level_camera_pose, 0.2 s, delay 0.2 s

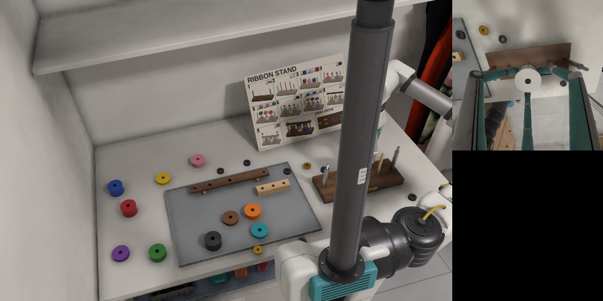R 395 984 955, 0 100 0, 93 0 -38, 49, tips 0 -30 198, 27 16 199, -27 16 199. Base. Camera 1133, -5 70 71, 100 7 0
R599746489500600500593500462049t500500500i500500500m500500500 B500500500

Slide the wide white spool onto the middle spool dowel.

R599757489500600500593500462034t500518496i474486491m527485491
